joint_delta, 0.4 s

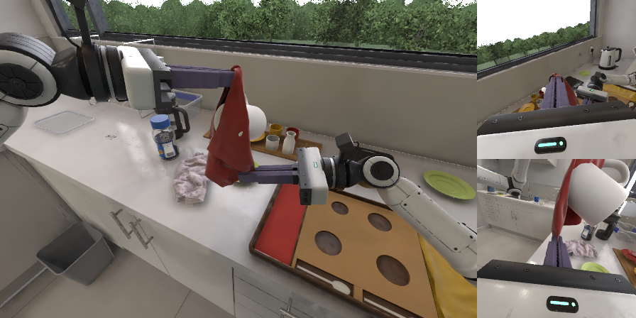R joints 30 44 -29 113 106 -49 -47, 465 -34 169, 23 95 -20, 97 -23 0, 2. L joints 71 43 -45 117 83 -44 4, 502 -10 371, 44 -88 -17, -90 -44 -5, 2. Torso joints 338. Base. Head -3 39. Camera 156 -5 468, 78 -4 -63, -5 -100 0

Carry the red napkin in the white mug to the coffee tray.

R523541519487530436499498 L520487496434588446393498 B500500500
